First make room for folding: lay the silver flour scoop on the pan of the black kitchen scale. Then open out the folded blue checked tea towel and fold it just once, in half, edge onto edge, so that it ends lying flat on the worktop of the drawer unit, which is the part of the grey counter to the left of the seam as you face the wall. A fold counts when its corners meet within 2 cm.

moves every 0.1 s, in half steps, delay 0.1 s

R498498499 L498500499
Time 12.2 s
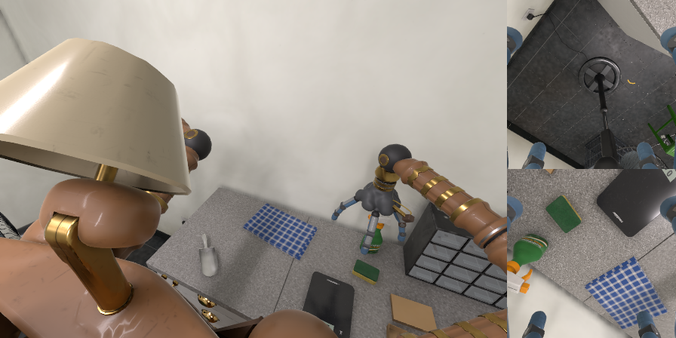C535 R601657389500600500409500542195t500390679i609500679m500609679r391500679e621596287 L365658481500600500591500458196t500610679i610500679m500390679r390500679e449594420

Li503500499r497500499
Li513500495r487500495
L498498496i523500489r477500489
R498498496 Li529500483r471500483
Li522500484r478500484
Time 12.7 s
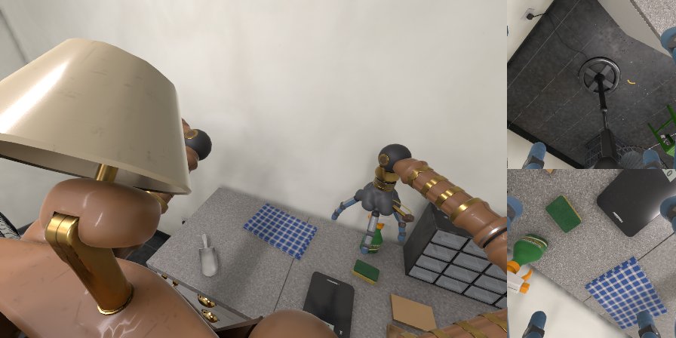C535 R601657389500600500409500542195t500390679i609500679m500609679r391500679e621596287 L365658481500600500591500458196t500610679i628500671m500390679r372500671e449594420

Li511500491r489500491
Li505500496r495500496
hold
hold
Ri503500499r497500499 Li505500496r495500496
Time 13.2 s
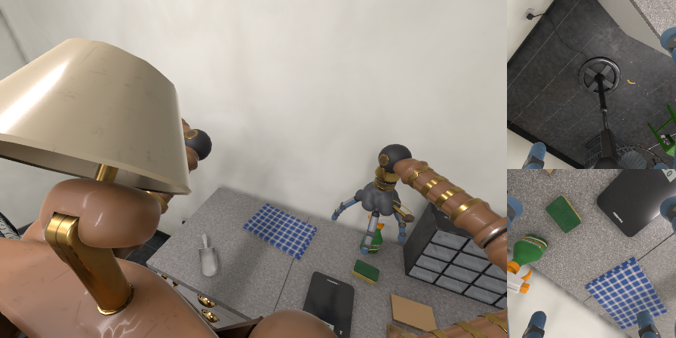C535 R601657389500600500409500542195t500390679i609500679m500609679r391500679e621596287 L365658481500600500591500458196t500610679i643500661m500390679r357500661e449594420

Ri513500494r487500494
Ri523500489r477500489 Li502500498r498500498
Ri526500486r474500486
Ri521500486r479500486
Ri513500490r487500490
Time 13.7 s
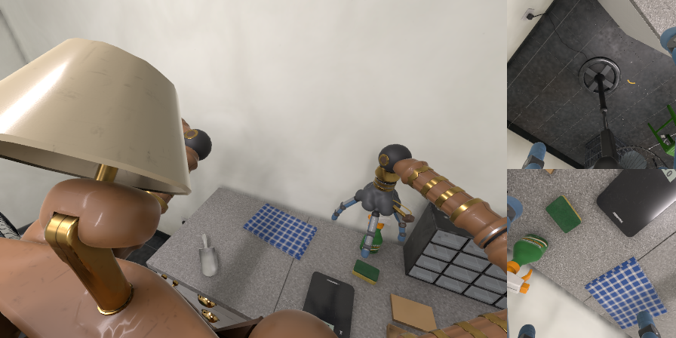C535 R601657389500600500409500542195t500390679i636500666m500609679r364500666e621596287 L365658481500600500591500458196t500610679i646500657m500390679r354500657e449594420

Ri505500496r495500496
Ri505500496r495500496
Ri504500496r496500496 Lt500499500m500501500
R510496495500494500500t500506500m500494500 L504498498500502500500t500494500m500506500
R531494491500486500500t500512500m500489500 L514498497500504500500t500488500m500512500
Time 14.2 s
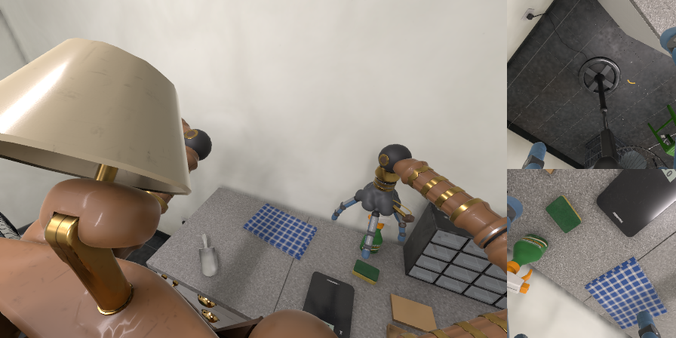C535 R601657389500600500409500542195t500391679i643500660m500609679r357500660e621596287 L365658481500600500591500458196t500609679i646500657m500391679r354500657e449594420

R553490486500478500500t500511500m500489500 L522498495500508500500t500489500m500512500
R571488480500472500500t500509500m500489500 L530496493500510500500t500491500m500511500
R579488478500468500500t500506500m500489500 L535496493500510500500t500494500m500511500
R580488476501468498500t500505500m500489500 L535498493500510500500t500495500m500511500e524498487
R579488478501468498500t500505500m500489500 L532498494500512500500t500495500m500511500e523494486
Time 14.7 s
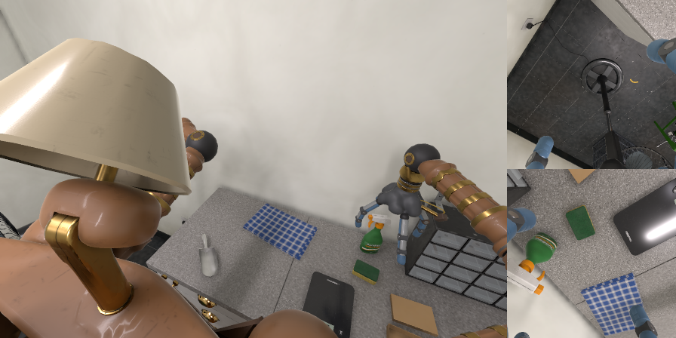C535 R619654385499600500402499517164t500407679i642500661m500590679r358500661e622598282 L373658480500600500587500450163t500593679i646500657m500410679r354500657e455594417

R576488479501468498500t500507500m500489500 L531498496500512500500t500493500m500511500
R576486479501468498500t500508500m500489500 L534498495500510500500t500492500m500511500
R578486480499468497500t500508500m500489500 L534498495499510497500t500492500m500512500
R578486480499466497500t500508500m500489500 L534498495499512497500t500492500m500512500
R575486481499466497500t500508500m500488500 L531498496500512500500t500492500m500512500
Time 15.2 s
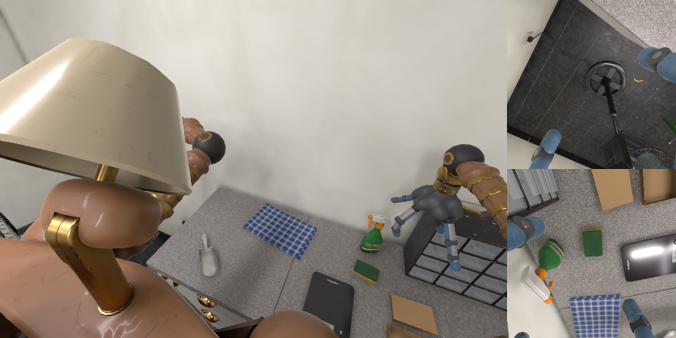C535 R642651379499600500401499486136t500418679i642500661m500573679r358500661e623600278 L383657479500600500581500441134t500581679i646500657m500428679r354500657e462592412

R564488483501472498500t500508500m500488500 L526498495500510500500t500492500m500512500e520500486
R549490485501480498500t500508500m500488500 L519498495500506500500t500492500m500512500e511494490
R527492491500488496500t500508500m500488500 L509498496500504500500t500491500m500505500e505498496
R507494497t500511500m500487500 Lt500489500m500505500
Rt500512500m500487500 Lt500488500
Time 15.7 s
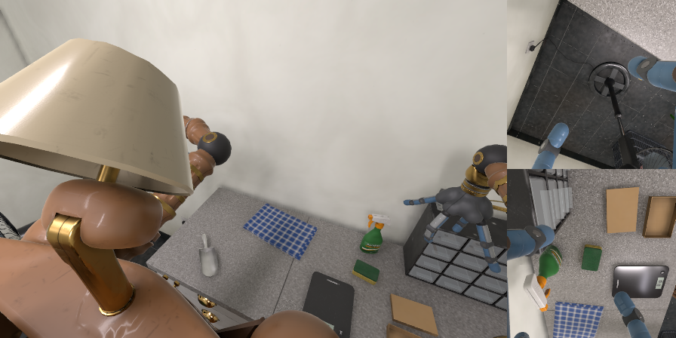C535 R656649376500600500406500465104t500431679i642500661m500555679r358500661e623601278 L390656478500600500576501436106t500568679i646500657m500442679r354500657e467591408

Rt500512500m500487500 Lt500497500m500502500
R497498498500500500500t500513500m500487500 Lt500493498i497500503m500512497r503500503
Rt500513499m500487499 Lt500496500i499500500m500501500r501500500
Rt500513499m500486499 Lt500495499m500504499
R496498500t500513500m500494500 L495498497t500498500i502500498m500495501r498500498
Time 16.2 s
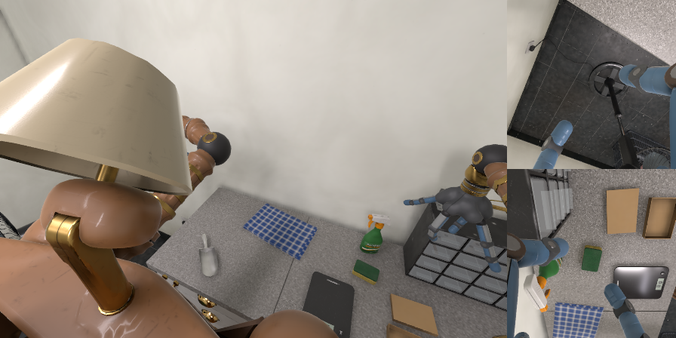C535 R656649376500600500406500466063t500452679i642500661m500535679r358500661e623600278 L389657478500600500576500436087t500556679i644500660m500449678r356500660e467591408

Rt500511500m500495500 Lt500499500i503500497r497500497
Rt500512500m500496500 Li503500497r497500497
Rt500503500m500498499 Li505500496r495500496
Rt500506497i502500498m500487495r498500498 Li503500497r497500497
Rt500503500i504500496m500499500r496500496
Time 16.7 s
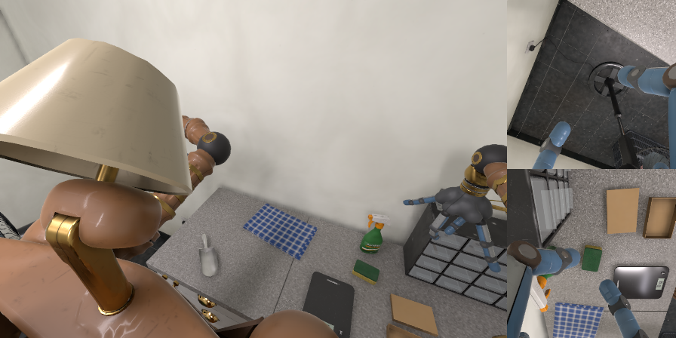C535 R656649376500600500406500466040t500467679i642500661m500527678r358500661e623600278 L389656478500600500577500436089t500555679i642500661m500446679r358500661e467591408

Rt500503501 Li505500496r495500496
Rt500502501 Li505500496r495500496
Rt500503498i505500496m500495498r495500496 L494500499
Rt500510495i501500499m500485492r499500499 L489498498
Rt500501500i505500496m500499499r495500496 L487496499502500501500e498514508
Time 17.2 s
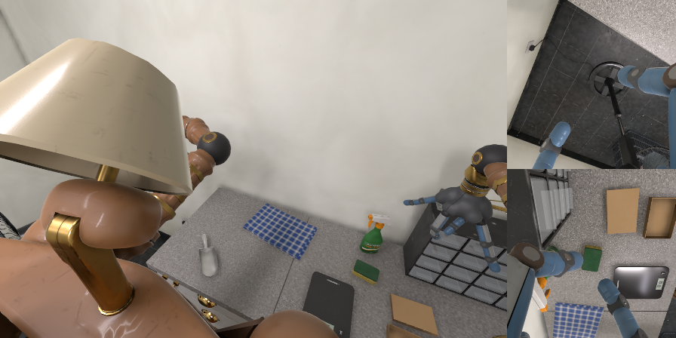C535 R656649376500600500406500466030t500473677i642500661m500523677r358500661e623600278 L389656478500600500577500436090t500555679i645500658m500446679r355500658e466591408

Rt500502500i502500498m500498499r498500498 L485496498e499520509
Rt500496503i505500496m500510505r495500496 L480496497503498502500e496518510
Ri505500496r495500496 L478492498503498502500e498516508
Ri504500496r496500496 L476490497503500502500e496520510
L472490497504500505500e495522511
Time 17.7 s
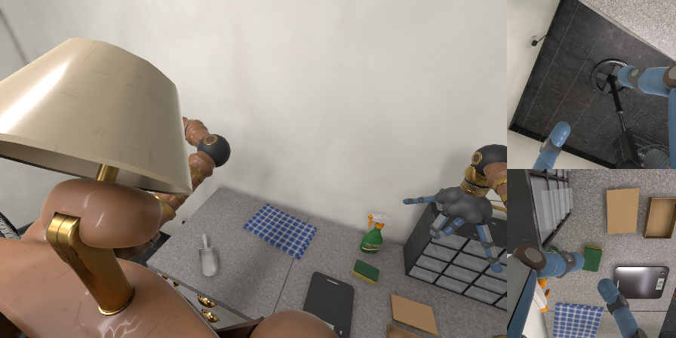C535 R656649376500600500406500466032t500474678i645500659m500525678r355500659e623600278 L385655478498600503577503436090t500555679i646500658m500446679r354500658e466594410

Ri502500498r498500498 L469492497504500505500e495526511
Ri503500497r497500497 L467488496506500506500e494528513
Ri505500496r495500496 L464486497506502506500e494530513
L464482497506502506500e494532513
Ri503500497r497500497 L464482497507502507500e494534513
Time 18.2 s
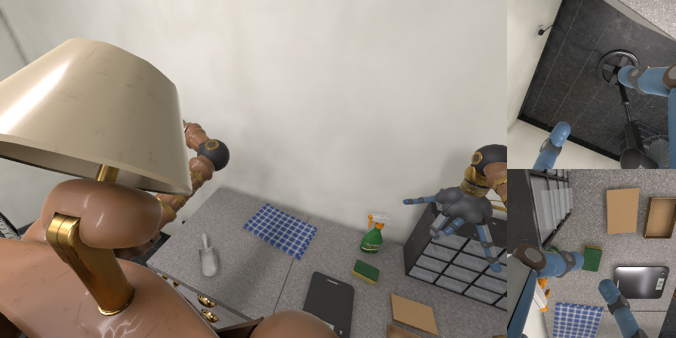C535 R656649376500600500406500466033t500473679i645500659m500526679r355500659e623600278 L376651477493599507576510436090t500555679i646500658m500446679r354500658e465600413

L463480496507502507500e491538515
L463478496508502510500e492536514
L462476498508504510500e492540514
L464472497507506511500e488546516
L464470497509506512500e489548514
